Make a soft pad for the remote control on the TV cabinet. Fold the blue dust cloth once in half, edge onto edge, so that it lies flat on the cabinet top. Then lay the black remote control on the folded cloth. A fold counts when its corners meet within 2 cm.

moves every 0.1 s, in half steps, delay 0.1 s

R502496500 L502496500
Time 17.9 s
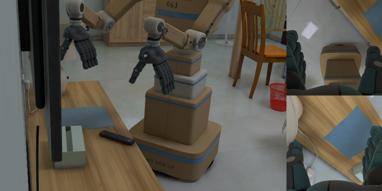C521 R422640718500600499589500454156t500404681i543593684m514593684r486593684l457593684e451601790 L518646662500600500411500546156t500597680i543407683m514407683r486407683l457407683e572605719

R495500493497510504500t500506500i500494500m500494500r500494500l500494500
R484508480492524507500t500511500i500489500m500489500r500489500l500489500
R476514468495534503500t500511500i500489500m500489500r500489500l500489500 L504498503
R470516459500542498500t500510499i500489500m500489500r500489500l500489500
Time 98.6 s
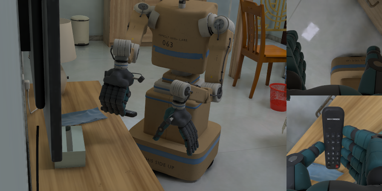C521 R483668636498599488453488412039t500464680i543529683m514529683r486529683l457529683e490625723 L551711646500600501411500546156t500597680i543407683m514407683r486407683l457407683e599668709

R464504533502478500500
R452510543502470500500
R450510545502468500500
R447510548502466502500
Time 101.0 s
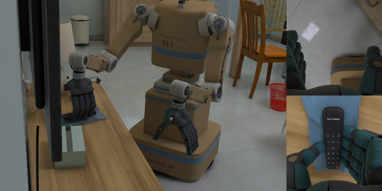C521 R433695679501600499554498416039t500464680i543529683m514529683r486529683l457529683e459648755 L550711646500600501411500546156t500597680i543407683m514407683r486407683l457407683e599668709

hold
hold
R502496500
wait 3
R502498500
R502500500
R502502500
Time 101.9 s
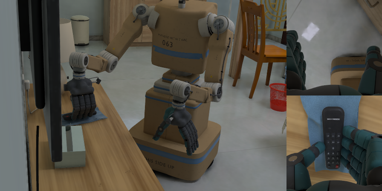C521 R433696679501600499554498416039t500464680i543529683m514529683r486529683l457529683e459649755 L550711646500600501411500546156t500597680i543407683m514407683r486407683l457407683e599668708

R500502502
R500502502
R502502502
R502502500
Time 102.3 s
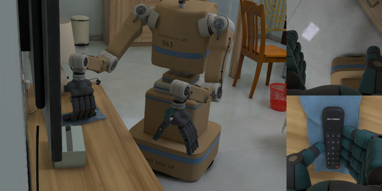C521 R433697679501600499554498416039t500464680i543529683m514529683r486529683l457529683e459649756 L550711646500600501411500546156t500597680i543407683m514407683r486407683l457407683e599668708

R502502500
hold
hold
hold
R502498502t500514497
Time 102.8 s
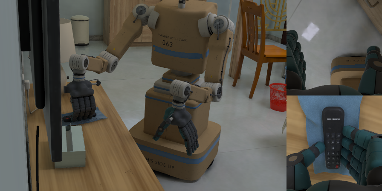C521 R433698679501600498554498416039t500464680i543529683m514529683r486529683l457529683e460649756 L550711646500600501411500546156t500597680i543407683m514407683r486407683l457407683e599668708

Rt500509497i500498499m500498499r500498499l500498499
Rt500501499i500504500m500504500r500504500l500504500
Rt500495500i500509500m500509500r500509500l500509500
Rt500494500i500508500m500508500r500508500l500508500
Rt500494501i500506500m500506500r500506500l500506500
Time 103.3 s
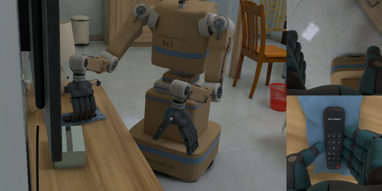C521 R433698679501600498554498416046t500463680i543535683m514535683r486535683l457535683e460649756 L550711646500600501411500546156t500597680i543407683m514407683r486407683l457407683e599668708

hold
Ri500501500m500501500r500501500l500501500
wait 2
R502494502t500498500
hold
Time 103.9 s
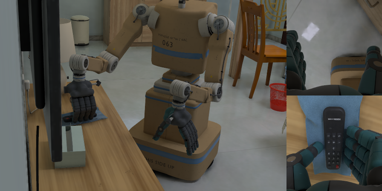C521 R433698679501600499554498416054t500459680i543539683m514539683r486539683l457539683e460649756 L550711646500600501411500546156t500597680i543407683m514407683r486407683l457407683e599668708

R500490502
R500468502498500502500t500500501
R502444502495500503500t500501500
R502428502484500509500
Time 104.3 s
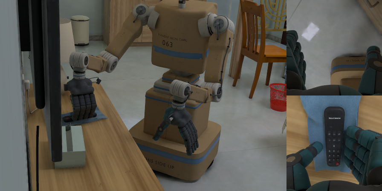C521 R433692679500600497554497416055t500458681i543539683m514539683r486539683l457539683e458649756 L550711646500600501411500546156t500597680i543407683m514407683r486407683l457407683e599668708

R503422505472500515500
R503416507470500518500
R503414505472500517500
R501424504479500512500
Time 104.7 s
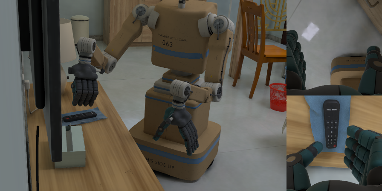C521 R433676680488597477555487417054t500458680i543539683m514539683r486539683l457539683e457652763 L550711646500600501411500546156t500597680i543407683m514407683r486407683l457407683e599668708

R502440502488500508500
R502464500
hold
R500496502500500500500
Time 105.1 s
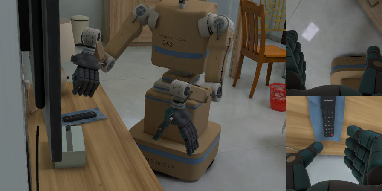C521 R433666680484594470556484418054t500458680i543539683m514539683r486539683l457539683e454652765 L550711646500600501411500546156t500597680i543407683m514407683r486407683l457407683e599668708

hold
hold
hold
R502496500
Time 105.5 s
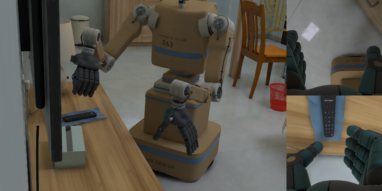C521 R433666680484594470556483418054t500458680i543539683m514539683r486539683l457539683e454651765 L550711646500600501411500546156t500597680i543407683m514407683r486407683l457407683e599668708

hold
hold
hold
hold
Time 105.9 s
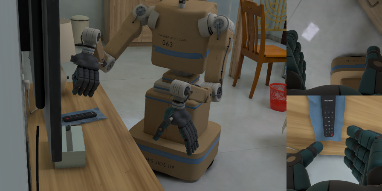C521 R433666680484594470556483418054t500458680i543539683m514539683r486539683l457539683e454651765 L550711646500600501411500546156t500597680i543407683m514407683r486407683l457407683e599668708

hold
hold
hold
hold
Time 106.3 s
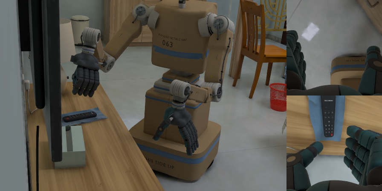C521 R433666680484594470556483418054t500458680i543539683m514539683r486539683l457539683e454651765 L550711646500600501411500546156t500597680i543407683m514407683r486407683l457407683e599668708

done
